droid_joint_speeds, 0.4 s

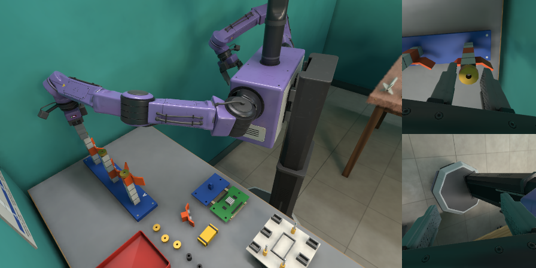R joints 151 59 36 136 -10 -108 10, 255 -222 192, -49 -1 -87, -86 16 48, 94. L joints 108 38 63 45 -34 -108 -82, 643 414 189, 0 0 -100, 87 -50 0, 38. Torso joints 715. Base. Camera -142 796 758, 40 -65 -64, -87 -49 -6

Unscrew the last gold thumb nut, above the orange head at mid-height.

[0.00, 0.00, 0.00, 0.00, 0.00, 0.00, 0.00, 0.00, -0.11, 0.03, 0.28, -0.01, -0.15, -0.13, -1.81, 1.00, 0.000, 0.000, 0.000, 0.000]
